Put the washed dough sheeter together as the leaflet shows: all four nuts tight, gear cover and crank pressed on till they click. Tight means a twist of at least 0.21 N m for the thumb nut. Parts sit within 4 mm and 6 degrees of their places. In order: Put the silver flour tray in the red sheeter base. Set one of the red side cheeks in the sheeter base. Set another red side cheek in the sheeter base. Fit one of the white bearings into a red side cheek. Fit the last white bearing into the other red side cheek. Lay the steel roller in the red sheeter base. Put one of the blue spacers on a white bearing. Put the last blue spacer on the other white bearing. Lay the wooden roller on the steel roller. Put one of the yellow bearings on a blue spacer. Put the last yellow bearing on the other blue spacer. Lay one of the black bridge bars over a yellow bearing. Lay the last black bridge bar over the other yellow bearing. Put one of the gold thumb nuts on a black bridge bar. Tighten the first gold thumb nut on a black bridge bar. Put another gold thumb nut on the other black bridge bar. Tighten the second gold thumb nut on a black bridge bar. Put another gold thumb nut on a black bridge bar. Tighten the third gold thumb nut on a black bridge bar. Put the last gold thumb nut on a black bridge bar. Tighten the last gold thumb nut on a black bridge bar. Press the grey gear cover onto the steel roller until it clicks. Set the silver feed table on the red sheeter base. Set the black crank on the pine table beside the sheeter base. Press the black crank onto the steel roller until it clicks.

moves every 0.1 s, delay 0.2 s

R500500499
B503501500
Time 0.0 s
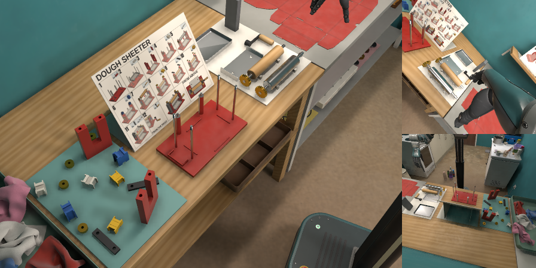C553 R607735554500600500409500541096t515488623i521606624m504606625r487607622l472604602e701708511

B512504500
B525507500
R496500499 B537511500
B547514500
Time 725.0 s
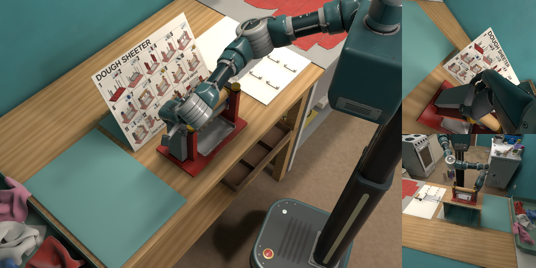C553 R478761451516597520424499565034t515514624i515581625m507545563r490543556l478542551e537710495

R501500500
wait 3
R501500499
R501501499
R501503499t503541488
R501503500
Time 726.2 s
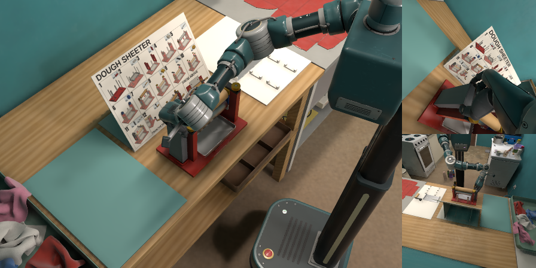C553 R478763451516597520424499565034t515515624i515581625m507545563r490543556l478542551e537711495

R501503500
R501503499500499500500
R501503500
R501504500
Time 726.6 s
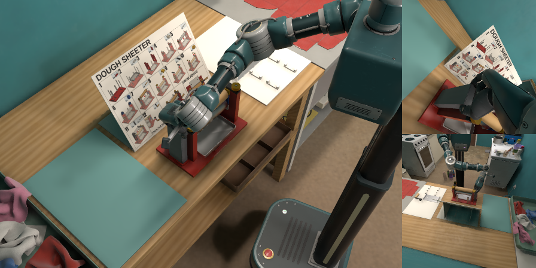C553 R478764451516597520424500565031t515516624i513579625m507545563r490543556l479542551e538712494

R501505501
R501499500
hold
hold
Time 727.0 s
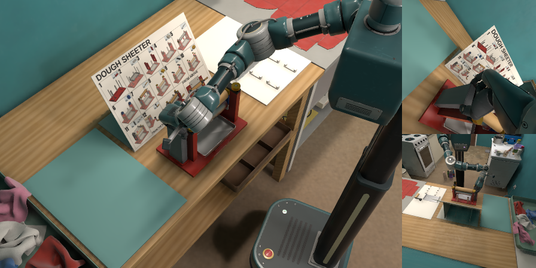C553 R478765451516597520423500564031t515516624i514579625m507545563r490543556l479542551e538712494

hold
Rt503542486
hold
R502499501
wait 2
R502498501
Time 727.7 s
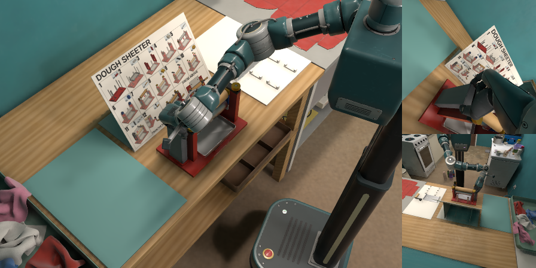C553 R478765451516597520423500564031t515516624i514579625m507545563r490543556l479542551e538712494

hold
R501497501
Rt502541486
R501496501
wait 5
Rt501542486
hold
hold
R501497501t500530492i504471493
R501498500t500509499i501491499
Rt500499500i500501500
Rt500499500i499501500
Rt499499500i499502500
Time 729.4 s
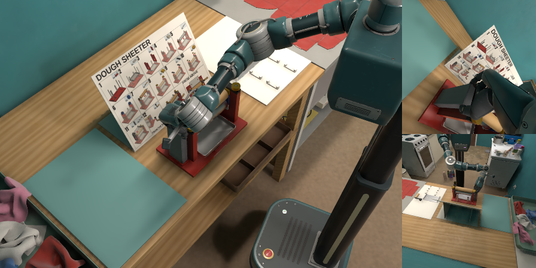C553 R478765451516597520424500565032t516515624i515580625m507545563r490543556l479542551e538712495

R501499500t499499500
Rt499494499i500506500m500499502r500499502l500499502
Rt499488499i500510500m500498506r500499505l500499504
Rt500490500i501509500m500498507r500499505l500499504
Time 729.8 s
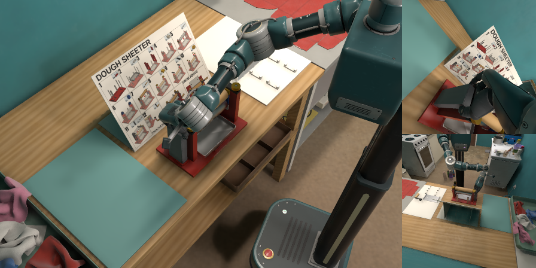C553 R478764452516597520424499564037t516512625i514582625m507545563r490543556l479542551e538712495

Rt500495500i501503500m500499507r500499505l500499505
R501498499t500500501m500500506r500499505l500499504
R500491498r500499504l500499504
R499481497t500501500e493485500
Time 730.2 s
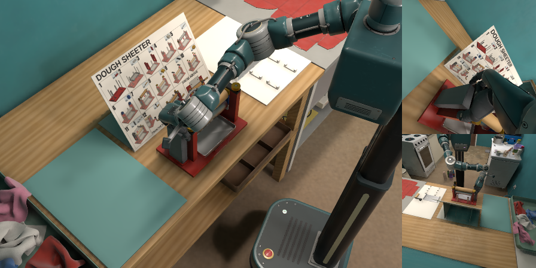C553 R478764452516597520423499564050t515502624i515591625m507543571r490541563l479540557e538712495

R498470495r500499501e489475500
R497464495e488468502
R500464501499498500500e491469509
R505469510498496500500e495470523
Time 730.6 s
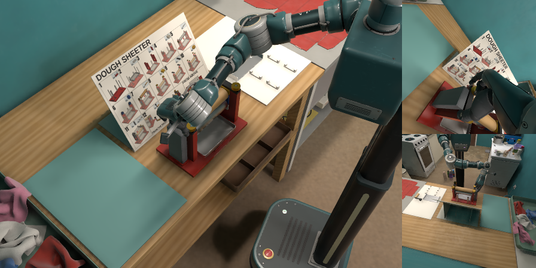C553 R477756450516597520423499564049t515503624i515591625m507543574r490540566l479539559e536707495

R513481525497492500500e504477542
R521492535497488501500e513488556
R526497541496485501500e522495563
R528499542496485500500e528499563
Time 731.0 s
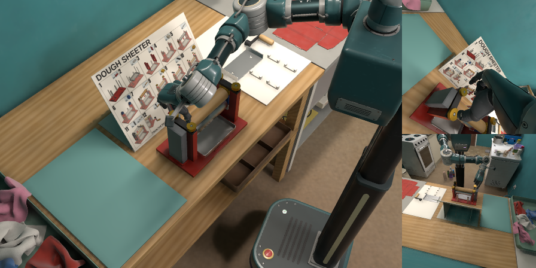C553 R479746456514597519419501558049t515503624i515591625m507543574r490540566l479539559e533696503

R528499542496485500500e534498561
R529500542496485500500e540497559
R529499542495485501500e546499555
R528500542495486501500e552503552
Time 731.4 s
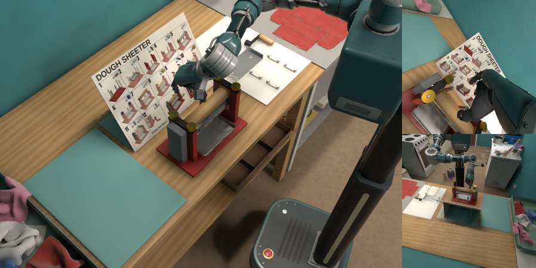C553 R490745473509598515408502539049t515503624i515591625m507543574r490540566l479539559e544694528

R526501542496486501500e556501548
R525500543496485500500e560495543
R525500542496485500500e563491539
R525499542496485501500e566489533
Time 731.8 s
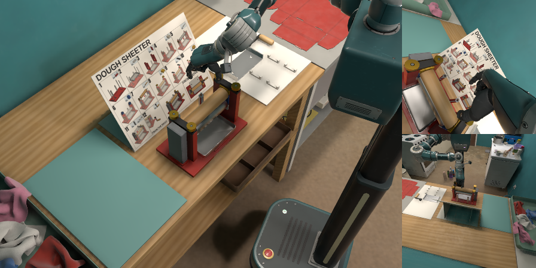C553 R500746491505599511402503520049t515503624i515591625m507543574r490540566l479539559e563694550

R527499540496485501500e567488527
R527499540496485501500e568486521
R526501540496485501500
R524502540496486501500
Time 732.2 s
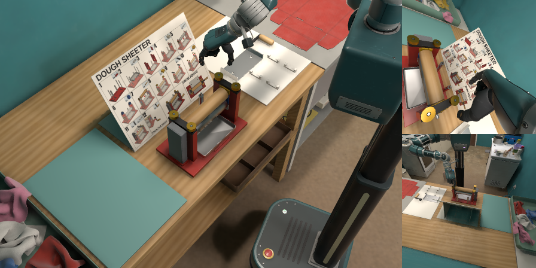C553 R511745508502600506400502498049t515503624i515591625m507543574r490540566l479539559e589690564

R523506540496486501500
R522510539496486501500
R522514537497487502500
R522518535497488504500t500499500i500501500
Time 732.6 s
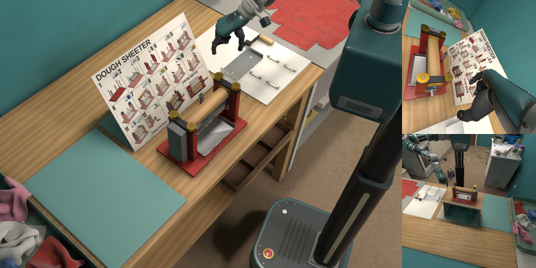C553 R520747525500600501402500478049t515503624i515591625m507543574r490540566l479539559e613685569

R522522535497488504500
R521524537498488504500
R521525537498488504500t500499500
R522525535498488505500t500499500i500501500
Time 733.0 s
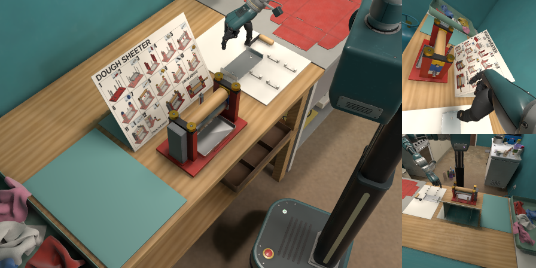C553 R528755540496600496408495462050t515502624i515592625m507543574r490540566l479539559e627683568

R522525534498488505500
R522526534498488504500t500499500i500501500
R523527534498488504500
R523526534498488505500t500499500i500501500
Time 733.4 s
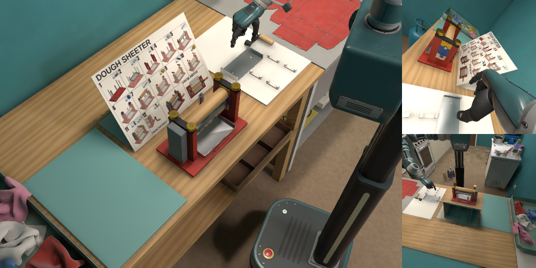C553 R537765555491599491415488448051t515502624i515592625m507543574r490540566l479539559e633685567

R523525534498488505500t500499500e489512501
R522523533498489504500t500499500i500501500
R520522531498489504500t500499500
R520520528498490503500
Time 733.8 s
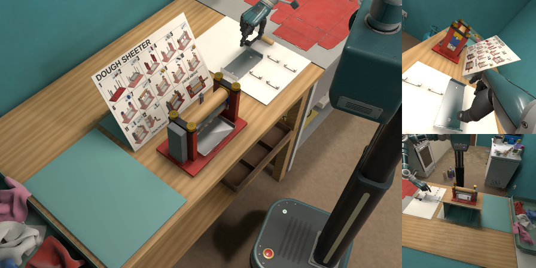C553 R546776570487598486426481436053t515500624i515593626m507543574r490540566l479539559e631689567

R517516522499492502500e484522497
R513510515500495502500e489519496
R508506506e493513497
R503502501e495506499
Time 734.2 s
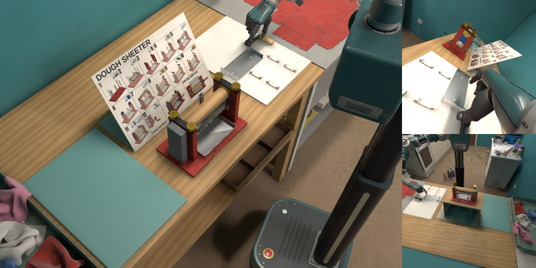C553 R552783581484597482435476428054t515500624i515594626m507543574r490540566l479539559e624696566

hold
hold
hold
hold
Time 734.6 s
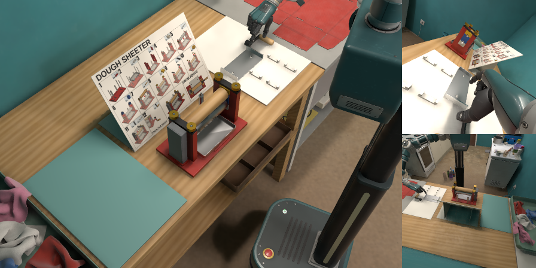C553 R553785582484597482436476427054t515500624i515594626m507543574r490540566l479539559e623699565

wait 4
Rt500498500i501503500m499500506
Rt500494500i504507500m499505523
Rt500491499i506510499m498527543
Rt500491499i507508499m499551543
Rt500494499m499549525
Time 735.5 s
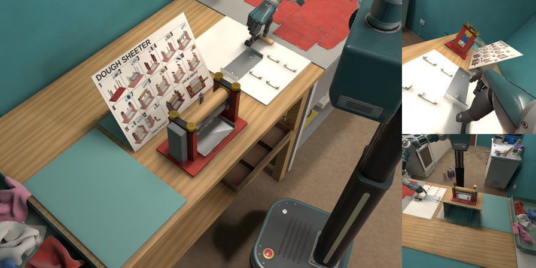C553 R553785582484597482436476427062t515495624i518599625m506545591r490540566l479539559e623699565

Rm503537506
Rm502518500
hold
Rt500503501i500497501m500496500
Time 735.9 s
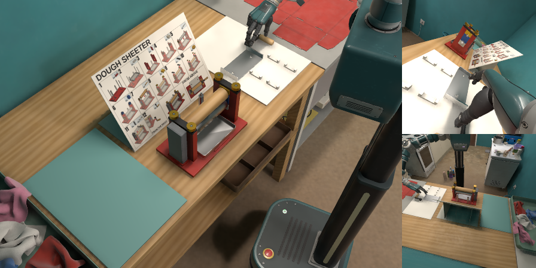C553 R553785582484597482436476427096t515488623i523606624m505598626r490540566l479539559e623699565

R500501498500499500500t500504501i500495501m500496500
R500503497t500507501i500493501m500493500
R500504497501499500500t500506501i500493500e497509498
R500505497t500508500i500494500m500493500e499509498
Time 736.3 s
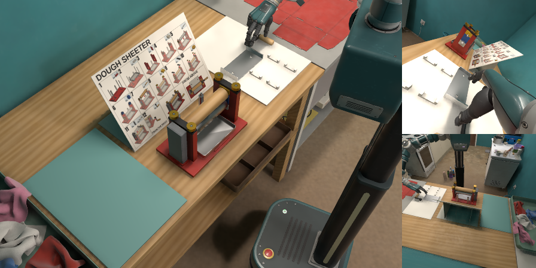C553 R553785582484597481436476427095t515491624i523601626m506601626r490540566l479539559e623699565

R501505498t500511500i500490500m500490500e497510498
R500505498t500511500i500489500m500488500e496509498
R500504499t500511500i500489500m500488500e495509498
R499504498t500511500i500489500m500488500e495509498
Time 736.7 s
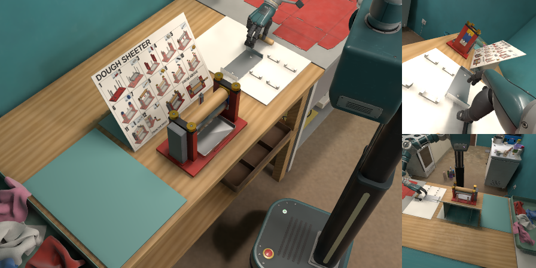C553 R553787581484597482437476426077t515501625i523592626m506593626r490540566l479539559e623702565

R500505498t500510500i500489500m500488500
R501505497t500510500i500488500m500488500
R501505497t500509500i500487500m500487500
R501504498t500510500i500494500m500494500
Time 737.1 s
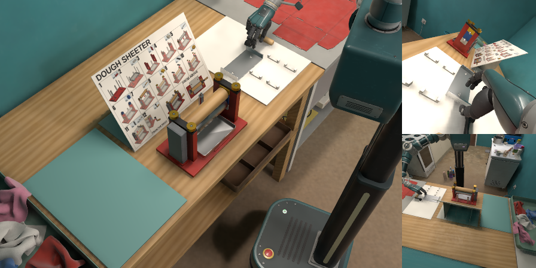C553 R553790581484597482437476426045t515516625i523576626m506576626r490540566l479539559e622704564

R500504498t500509500i500495500m500495500
R499504498t501509498i500493498m500494498r500500499l500500499
R499505497t500501500i500498500m500498500r499500500l501500500
R499507498t500506499i500497499m500497499r500501500e494512496
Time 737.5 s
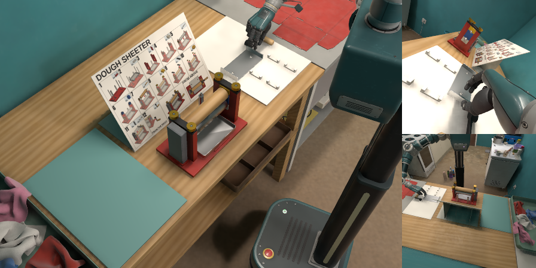C553 R553792581484597482437476426023t515527625i523566626m506566626r490540566l479539559e621706563

R500508499t499499501i500502501m500502501r500500501l500500501
R501508498m500501500
R501507498
R501506497t500499500
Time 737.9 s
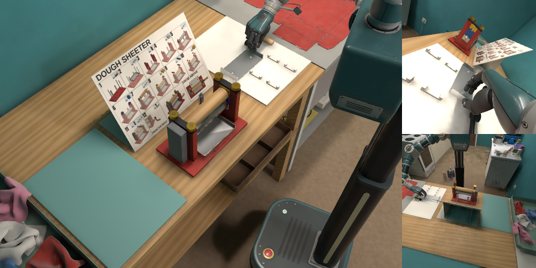C553 R552795581484597482437476426017t515531624i523563625m506563625r490540566l479539560e620709562

R500506497500500500500
R500505498
R500504499
R501502499
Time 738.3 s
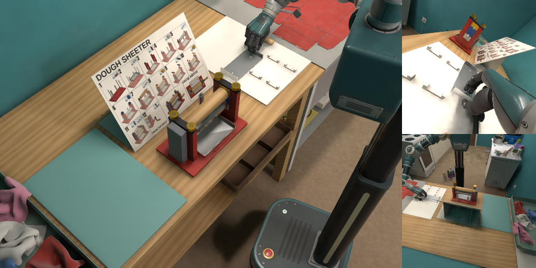C553 R553798581484597482437476426020t515529625i523564626m506564625r490540566l479539560e618711561

hold
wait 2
R498500498
R496501498
hold
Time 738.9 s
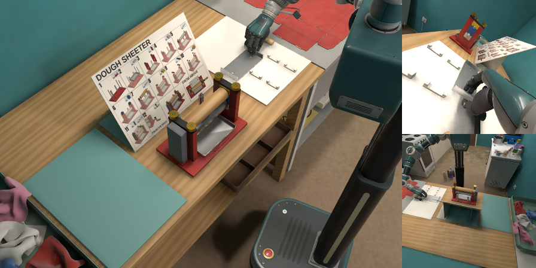C553 R553799581484597482437476426020t515529625i523564626m506564625r490540566l479539560e617712561

hold
R501498499
Rt500506500i500494500m500495500
hold
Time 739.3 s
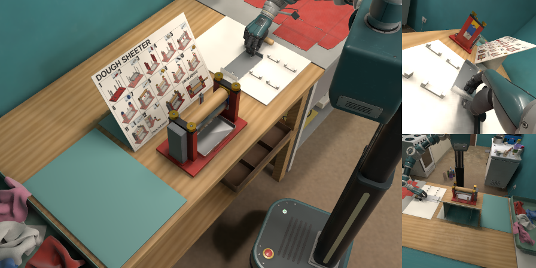C553 R551800581485597482437476426020t515529625i523564626m506564625r490540566l479539560e616713561

Rt500505500i500493499m500495500
Rt500505500i500493499m500495500
Rt500505500m500495500
Rt500505500i500495500m500495500
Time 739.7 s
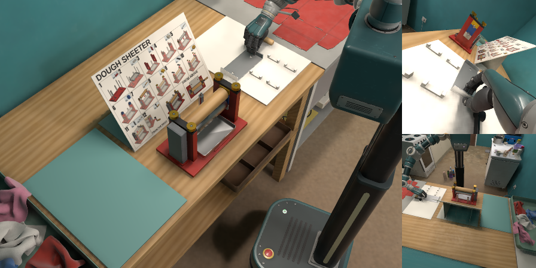C553 R551799581485597482437476426008t515535625i524557625m506559625r490540566l479539560e616713561

Rt500502500i500501500m500495500
Rt501508497i499496498m500497498r500500499l500500499
Rt503522490i497489495m499491494r500500497l500500498
Rt505534482i496483492m499485490l500500497
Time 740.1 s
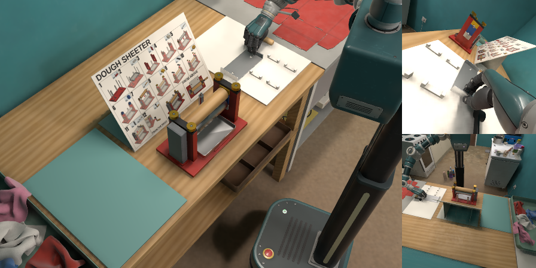C553 R551799581484597482437476426002t515538625i524554626m506554626r490540566l479539560e616713561

Rt505536480i496481491m499483490r500500497l501500497
Rr500500497
Rm501483490r500500497l501501498
Ri499480491r500500497l500500498
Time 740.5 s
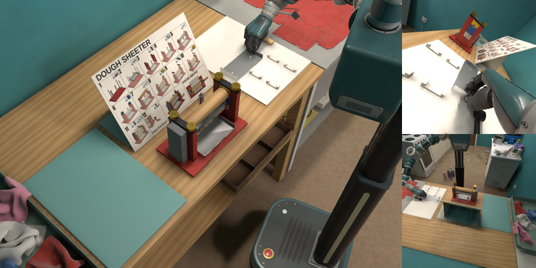C553 R551800581485597482437476426000t514541624i521554625m504554625r490540563l479539557e616713561

Rr500500497l500500498
hold
Rt505534481r500501497l500501498
hold
R501498498
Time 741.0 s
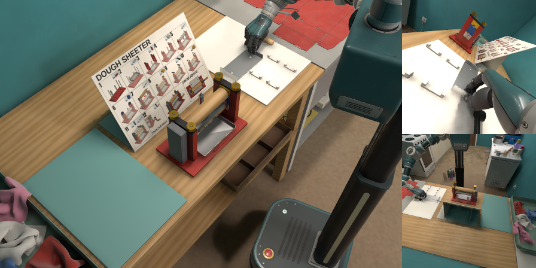C553 R551799581485597482437476426000t515541624i521554625m506554625r490540558l479540553e616713561

R501496498r500501499l500501499
R501493498
R501489498
R501487498r499501499
R501485499
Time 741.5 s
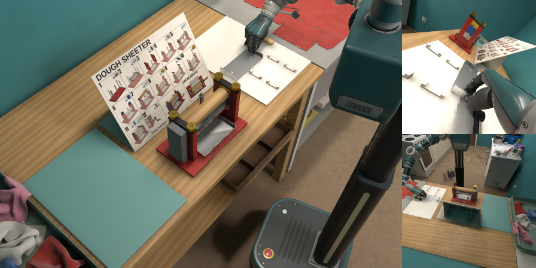C553 R551799581485597482437476426000t515541624i521554625m506554625r490541557l479541552e617712561

R500486499
R500487499
R500489498t504533482i498480490m498482489r500501500l500500499
R500492499
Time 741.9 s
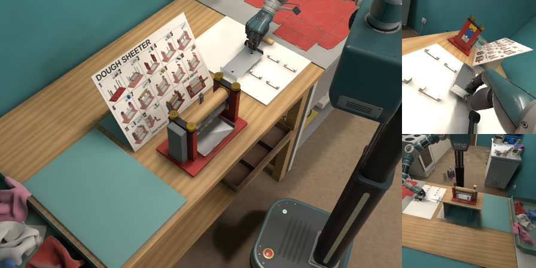C553 R552794581485597482437477426000t515541623i521554626m507554625r490542556l478542551e620709562

R500495499
hold
R501498498
hold
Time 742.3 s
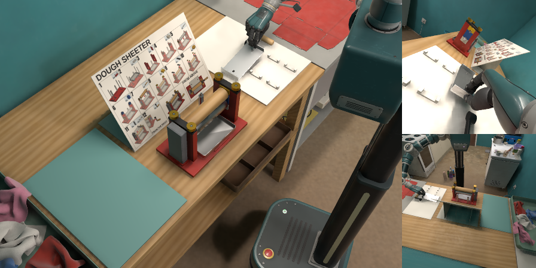C553 R551791581485597482437477426000t515541623i523554626m507555625r490543556l478542551e621707563

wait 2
R500498498499500501500
R500496498498500502500
R500493497497500503500
R501491497496500503500
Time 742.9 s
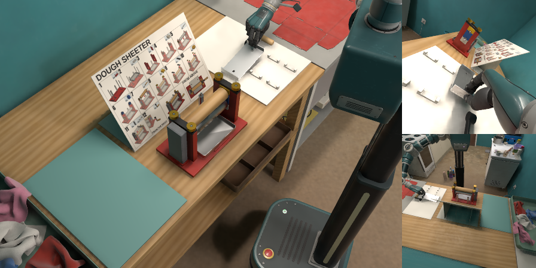C553 R551791581484597481437476426000t515541623i523554626m507555625r490543556l478542551e621707563

R501489497495500504500
R501489497494500504500
R500489497494500504500t503532483m498481488
R500489497494500505500
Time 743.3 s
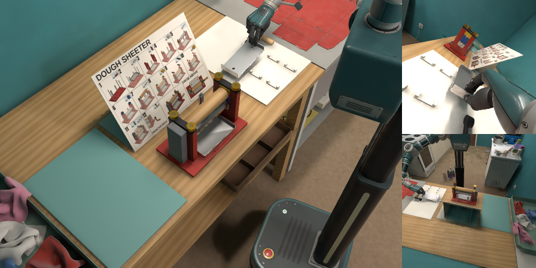C553 R551788580481595477438470428000t515541623i523554626m507555625r490543556l478542551e622707563

R501490497495500505500
R501491497495500504500e498508497
R501492498e498508497
R501494498497500501500e498507497
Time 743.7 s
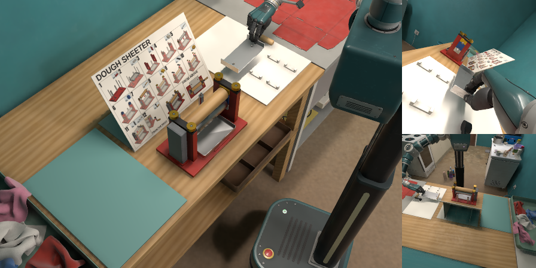C553 R551784579475592469440460431000t515541623i523554626m506555625r490543556l478542551e622708562

Re497504498
R500498497499500501500
hold
R501499498
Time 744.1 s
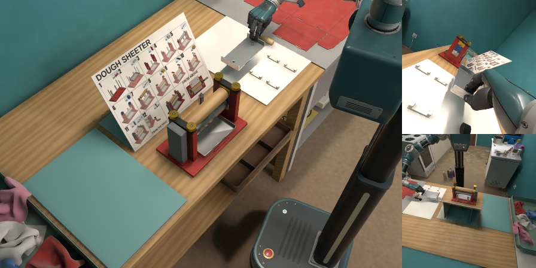C553 R551782579474590466440457432000t515541623i523554626m506555625r490543556l478542551e622710562

hold
hold
hold
R497494495
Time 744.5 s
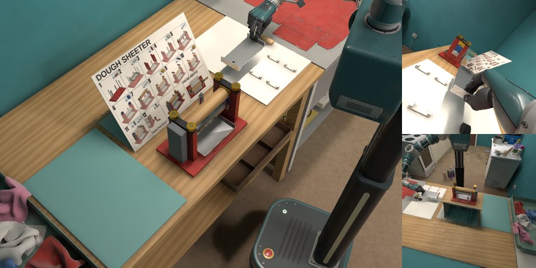C553 R551782579473590467440457432000t514541623i523554626m506555625r490543556l478542551e622710562

R494488492
R491482489499500501500e506498500
R488478486e507497500
R485475483498501501500t503531484m498480487
